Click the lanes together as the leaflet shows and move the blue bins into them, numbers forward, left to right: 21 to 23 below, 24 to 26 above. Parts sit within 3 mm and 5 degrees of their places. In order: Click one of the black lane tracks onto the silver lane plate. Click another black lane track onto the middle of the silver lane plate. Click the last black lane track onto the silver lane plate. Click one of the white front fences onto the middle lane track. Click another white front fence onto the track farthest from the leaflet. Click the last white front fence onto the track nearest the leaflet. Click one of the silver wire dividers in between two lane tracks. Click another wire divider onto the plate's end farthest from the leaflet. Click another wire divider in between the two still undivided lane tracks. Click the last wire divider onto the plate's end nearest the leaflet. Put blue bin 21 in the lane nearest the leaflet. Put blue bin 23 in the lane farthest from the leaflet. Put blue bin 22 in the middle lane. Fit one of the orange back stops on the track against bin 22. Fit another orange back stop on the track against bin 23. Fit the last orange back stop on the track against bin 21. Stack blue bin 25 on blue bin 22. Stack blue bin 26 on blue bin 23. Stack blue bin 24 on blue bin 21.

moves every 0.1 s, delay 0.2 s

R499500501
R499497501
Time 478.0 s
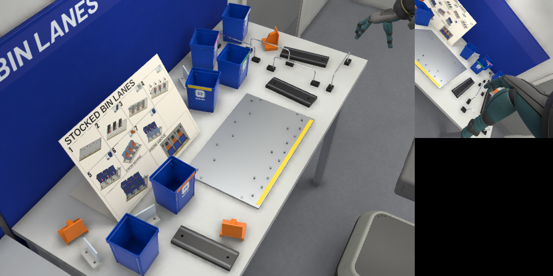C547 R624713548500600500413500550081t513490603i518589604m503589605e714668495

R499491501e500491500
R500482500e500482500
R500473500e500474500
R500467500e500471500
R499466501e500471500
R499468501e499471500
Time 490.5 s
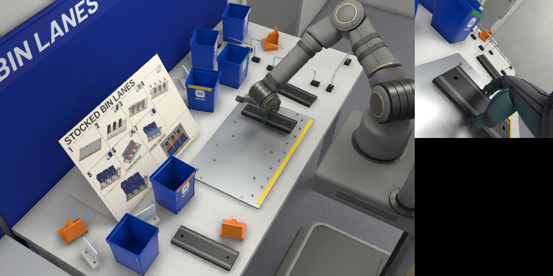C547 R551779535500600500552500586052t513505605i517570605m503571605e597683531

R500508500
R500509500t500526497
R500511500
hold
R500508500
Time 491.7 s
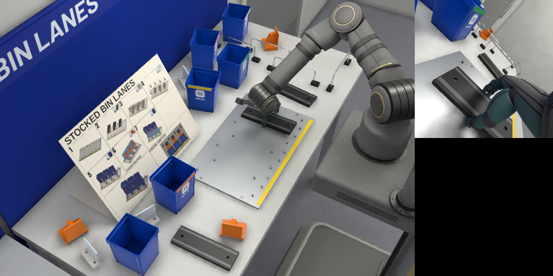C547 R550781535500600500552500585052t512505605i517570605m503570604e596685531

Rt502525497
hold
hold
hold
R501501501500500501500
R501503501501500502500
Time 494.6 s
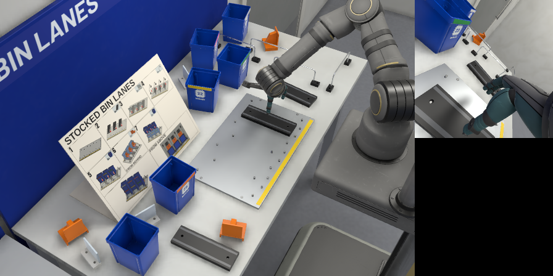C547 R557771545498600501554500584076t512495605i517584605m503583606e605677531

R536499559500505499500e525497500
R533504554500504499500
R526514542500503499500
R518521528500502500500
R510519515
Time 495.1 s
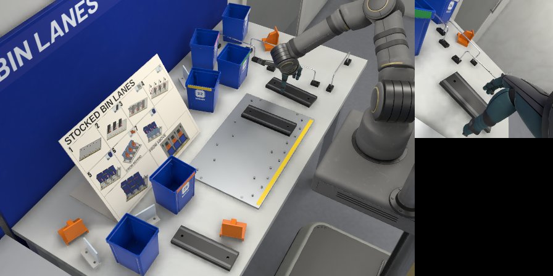C547 R571770568500600500559500581076t512495605i517584605m504583606e617674531

R504512507500501500500
R501504502
hold
hold
R499510500
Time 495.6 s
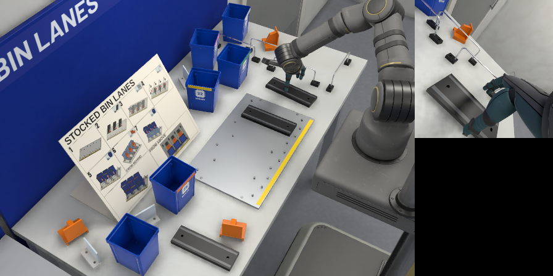C547 R574775573500600500561500580076t512495605i517584605m504583606e618678533

R498520500
R498526499
R499524500
R500517499
R500509500
hold
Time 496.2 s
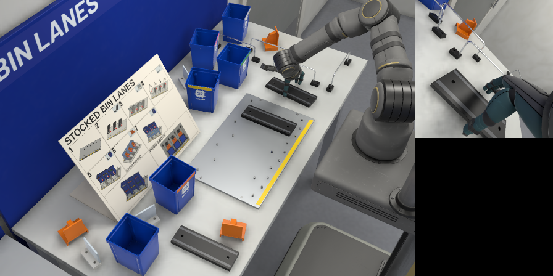C547 R574782573500600500561500580076t512495605i517584605m504583606e617683534

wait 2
Rt500505500i500494500m500495500
Rt500511500i500489500m500489500
Rt500511500i500488500m500488500
Rt500510500i501489500m500488500
Rt501500500i500499500m500499500
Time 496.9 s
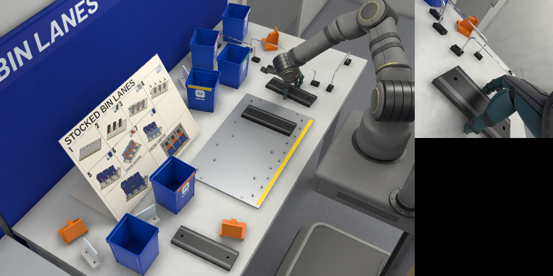C547 R574784573500600500561500580067t512499605i517578605m504580605e616685535

Rt501508500i500495500m500499500
Rt501519498i500489499m500496499
Rt501526497i500485499m500494499
R500497500t501524497i500485499m500493499
R500490500t501525496i499481498m500490499
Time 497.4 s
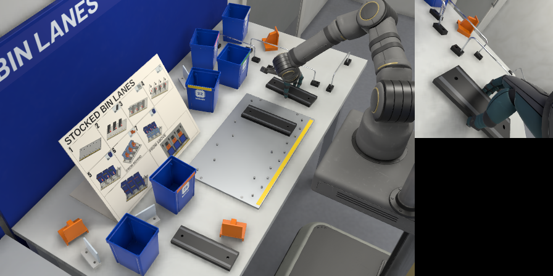C547 R574784573500600500561500580053t513507605i518572605m504573605e616685535

R500481500t502525496
R500473500
R500474500
R500482500
hold
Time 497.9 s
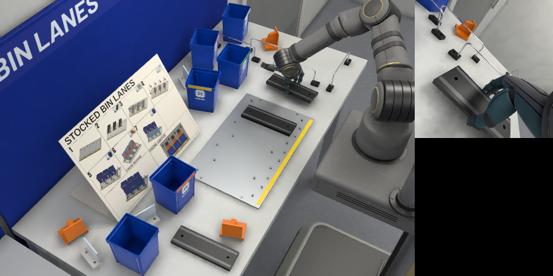C547 R574779573500600500561500580052t513507605i517571605m504572605e617682534

hold
hold
hold
R496490493
R490481484
R481479469500499500500
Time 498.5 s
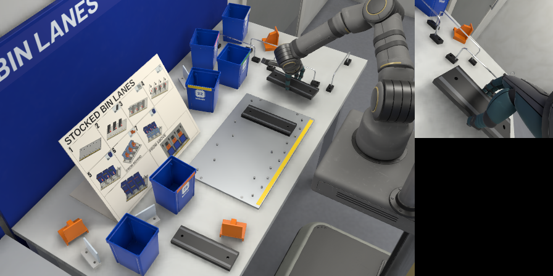C547 R574775573500600500561500580052t513507605i517571605m504572605e618679533

R474484457500498499500
R468491447500497499500
R465496442500497500500
R464499439500497500500
R463500438500497500500
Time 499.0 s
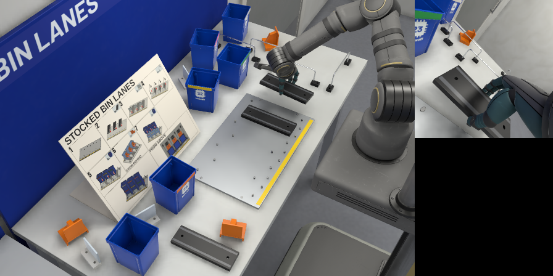C547 R565769558500600500559500581052t513507605i517571605m504572605e615675531

R463500438500497500500
R463500439500497500500
R464500439500497500500
R464500439500497500500
R465502441500497500500
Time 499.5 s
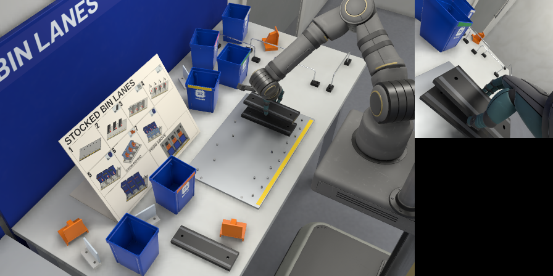C547 R550769534500600501556499583052t513507605i517571605m504572605e601677529

R467506444500497500500
R474515455
R481521468
R490522482
R495517492
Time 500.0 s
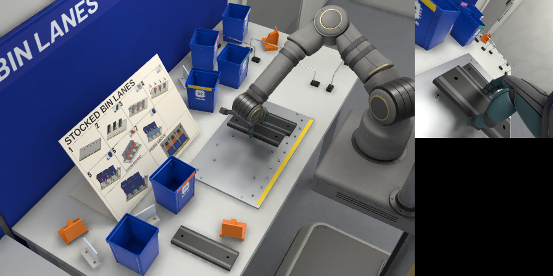C547 R537772512500600501552499585052t513507605i517571605m504572605e583683524

R499511497
R500507500
hold
hold
hold
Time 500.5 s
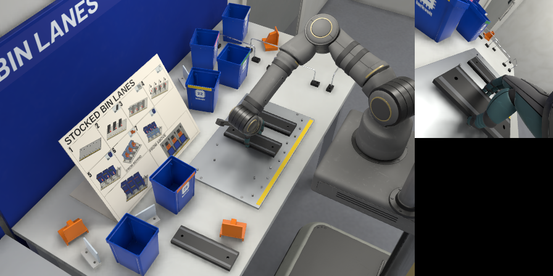C547 R535778509500600501552499585052t513507605i517571605m504572605e578688521

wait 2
R500502500500499500500
R500505501t500526496i500482498
R500507501499499500500
R500508501
R500508500
R500508500
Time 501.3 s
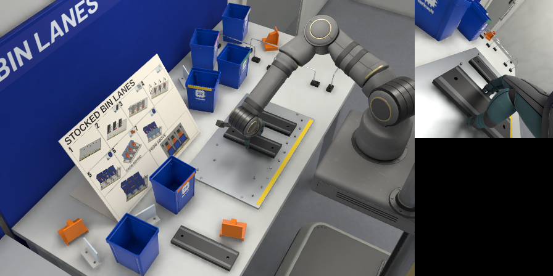C547 R535780509500600501552499586052t512507605i518571605m504572605e577689521

R500509500
R500511500t503526496
R501511500
R501511500
hold
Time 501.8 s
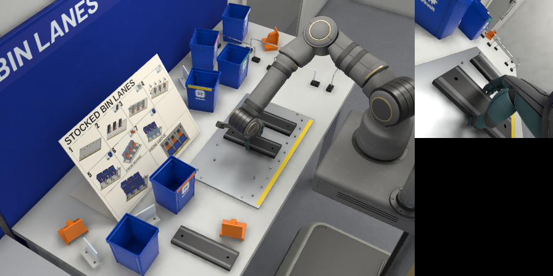C547 R535781509499600501552500586052t511507605i518571605m504572605e577690521

hold
hold
R500505500
R500500500
R500496500
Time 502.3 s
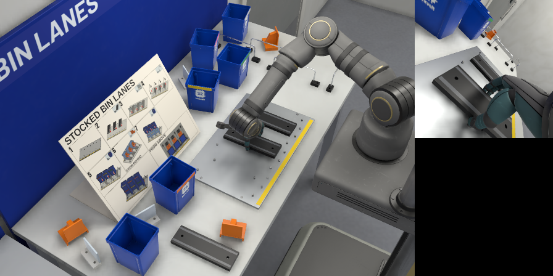C547 R535781509499600501551500586052t511506604i518571605m504572605e577690522

R500493500500500500500
R500493500
hold
hold
hold
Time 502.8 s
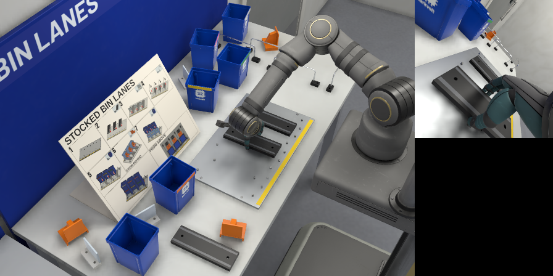C547 R535779509499600501551500586052t512506605i518571605m504572605e577689522

hold
R501501501501501500500
R501503501502502500500
R501505500
R500507500
R500507500501500500500
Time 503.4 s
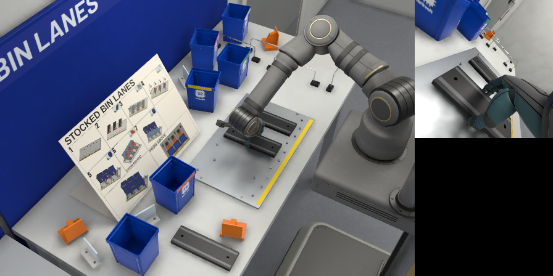C547 R535780509499600502552499585052t512506605i518571605m504572605e577689521

R500508500
R500508500
R500508500
hold
R500506501
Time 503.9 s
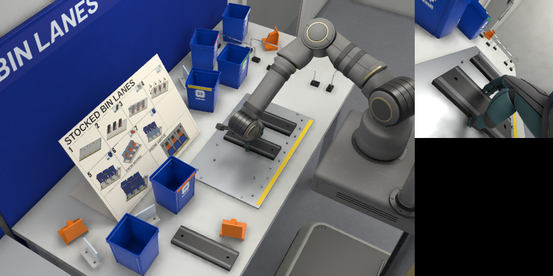C547 R535782509499600503553498585052t512506605i518571605m504572605e576691521

hold
hold
R500508501
R500509501
hold
hold
R499500501500500500500
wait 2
